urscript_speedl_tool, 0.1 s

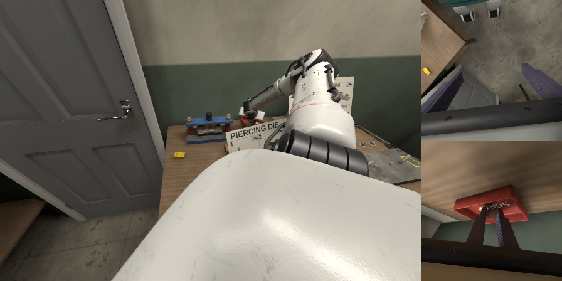R 267 489 763, 32 70 64, -89 0 45, 20. L -295 24 -11, 0 100 0, -47 0 -88, 128. Base. Head -62 40. Camera 515, 0 65 76, 100 0 0

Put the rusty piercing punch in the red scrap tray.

speedl(in_tool([0.000, 0.000, 0.000, 0.00, 0.00, 0.00]), a=5) # right
rq_move(166) # right
speedl(in_tool([0.000, 0.000, 0.000, 0.00, 0.00, 0.00]), a=5) # left
rq_move(0) # left
set_base([0.000, 0.000, 0.00])
set_head([0.00, 0.00])
